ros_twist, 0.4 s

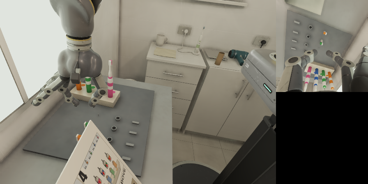R 640 93 194, 4 1 -100, 96 29 5, 27, tips 0 -27 176, 30 124 157, 0 24 178, -30 125 157. Base. Camera 429 451 523, 9 -81 -58, -98 -18 10

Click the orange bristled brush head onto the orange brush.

twist: {linear: {x: 0.005, y: 0.115, z: -0.113}, angular: {x: 0.00, y: -0.01, z: -0.60}}
gripper: {position: 0.027}
thumb: {thumb_x: 0.000, thumb_y: 0.000, thumb_z: 0.000}
index: {index_x: 0.000, index_y: 0.000, index_z: 0.000}
middle: {middle_x: 0.000, middle_y: 0.000, middle_z: 0.000}
ring: {ring_x: 0.000, ring_y: 0.000, ring_z: 0.000}
cmd_vel: {linear: {x: 0.000, y: 0.000}, angular: {z: 0.000}}
